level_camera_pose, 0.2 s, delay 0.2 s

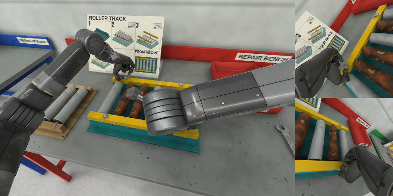R 81 387 241, 0 100 0, 66 0 75, 5, tips 19 32 106, 18 60 108, 7 45 63, -10 42 56, -22 42 51. L -112 378 513, 0 100 0, -68 0 -74, 15, tips 17 -26 107, 17 -68 107, 6 -43 74, -10 -40 66, -21 -39 59. Base. Camera 455, -2 71 70, 100 3 0
R520597310500600500566500575005t500500500i500500500m500500500r500500500l500500500 L472594378500600500432500426015t500500500i500500500m500500500r500500500l500500500 B500500500

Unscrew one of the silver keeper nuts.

R520597310500600500513500599000t499504498i501496498l501499501 L472595378500600500432500426015t501500499
